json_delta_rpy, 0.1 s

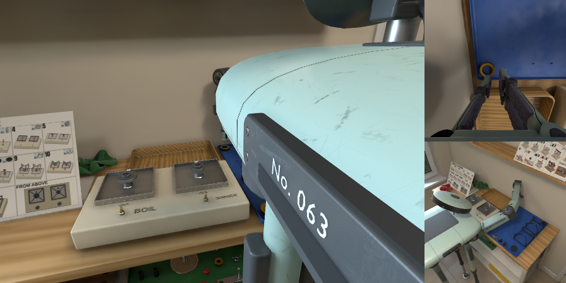R 831 49 79, -1 0 -100, -100 -5 1, 15. Base. Camera -74 233 443, 91 -13 -39, -15 -99 -4

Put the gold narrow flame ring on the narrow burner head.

{"arm": {"position": {"x": 1.6, "y": -0.8, "z": -7.3}}}
